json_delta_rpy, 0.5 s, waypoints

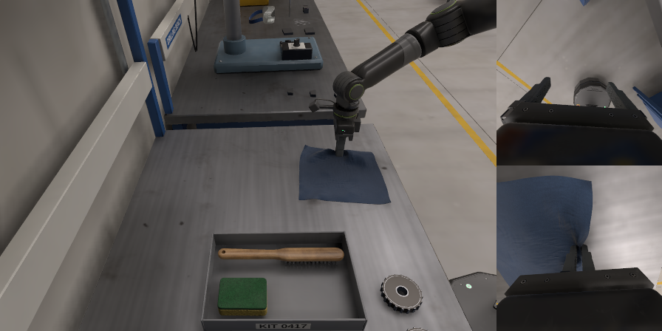R 279 -652 913, 4 3 -100, -79 -61 -5, 9. L 641 234 995, 0 0 -100, 0 -100 0, 110. Camera 1010 -242 1547, -50 -57 -65, -72 69 -5

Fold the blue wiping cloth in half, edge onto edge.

{"right": {"position": {"x": 3.8, "y": 3.9, "z": -3.2}, "rotation": {"roll": 1.4, "pitch": -1.4, "yaw": 0.0}, "grip": 0.04}, "left": {"position": {"x": 0.1, "y": -0.2, "z": -0.1}}}
